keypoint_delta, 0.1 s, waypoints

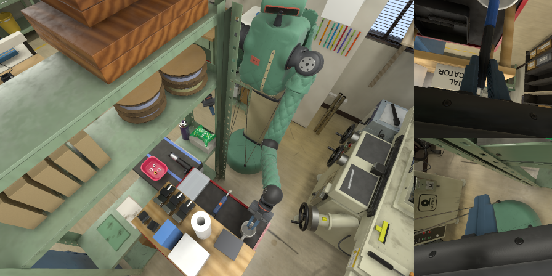R 6 1359 1073, 29 70 -66, -86 49 15, 0. L 182 1133 186, -43 74 -52, 77 0 -64, 14. Camera 1355, -3 85 53, 100 3 0

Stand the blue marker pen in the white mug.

R500500500501500499501500499 L501506501489499508510499490
